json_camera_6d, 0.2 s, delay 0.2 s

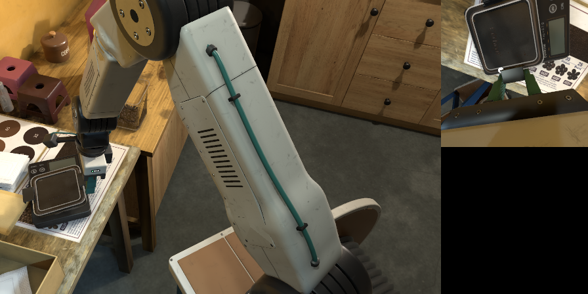R -318 83 997, -27 68 68, -36 -73 59, 37. Camera 1583, 9 -66 -75
{"arm": {"position": [-0.318, 0.083, 0.997], "rotation": [-0.894, 0.084, -0.440, -0.357, -0.728, 0.586], "gripper": 0.037}}

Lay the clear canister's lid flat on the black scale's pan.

{"arm": {"position": [-0.317, 0.089, 1.004], "rotation": [-0.894, 0.084, -0.441, -0.358, -0.728, 0.585], "gripper": 0.027}}
